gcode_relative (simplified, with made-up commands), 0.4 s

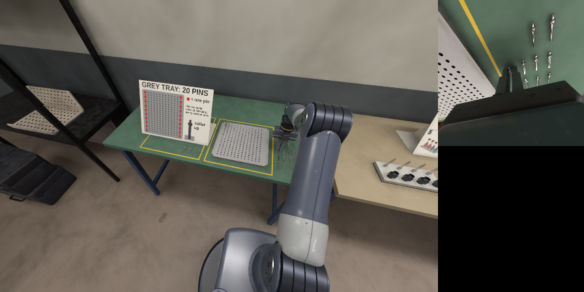R 613 -18 21, -18 0 -98, 1 -100 0, 8. Base. Camera 16 172 665, 62 16 -77, 25 -97 0

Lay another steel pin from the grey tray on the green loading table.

G91 G1 X2.0 Y-0.3 Z-3.9 A0.0 B0.0 C0.0 S5.3
